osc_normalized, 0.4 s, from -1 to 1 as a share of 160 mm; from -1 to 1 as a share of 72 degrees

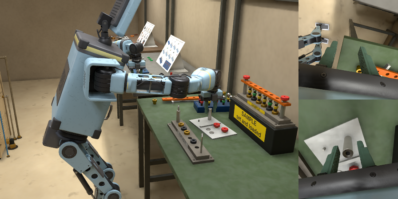R 644 -153 63, 0 1 -100, 100 -6 0, 38. L 344 342 133, 0 1 -100, 100 -5 0, 46. Base. Camera -128 -1566 731, 26 90 -36, 96 -28 0

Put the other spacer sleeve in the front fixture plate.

[0.001, 0.001, -0.003, -0.002, 0.000, 0.000, 1.00, 0.000, 0.000, 0.000, 0.000, 0.000, 0.000, 0.17, 0.000, 0.000, 0.000]
